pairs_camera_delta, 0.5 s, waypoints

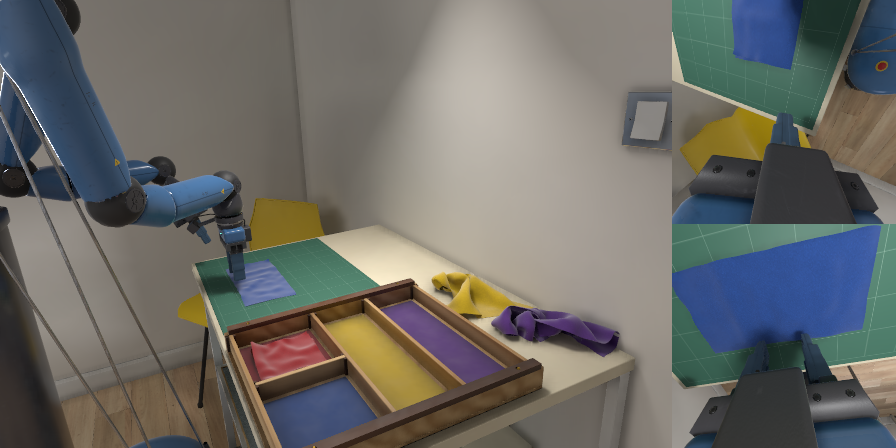R -252 121 1159, 7 95 30, 40 25 -88, 48. L -370 40 1291, 41 81 42, -82 53 -22, 0. Base. Camera 1286, -7 -95 -31

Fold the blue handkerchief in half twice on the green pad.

R: position x=-1 y=+20 z=+7 | L: position x=+0 y=+0 z=+0 rotation rx=+0.1 ry=+0.0 rz=-0.1 | base forward=+0 left=+0 turn_left=+0.0
